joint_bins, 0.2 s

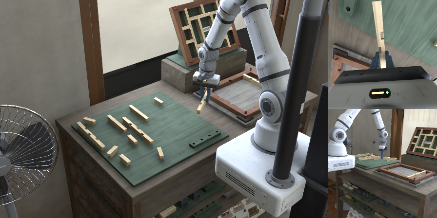R joints 10 29 123 0 26 47, 534 -80 100, 0 0 -100, 85 53 -1, 15. Torso joints 588. Camera -490 996 996, 65 -53 -54, -63 -78 1

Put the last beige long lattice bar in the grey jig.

134 130 124 130 131 149 1 128
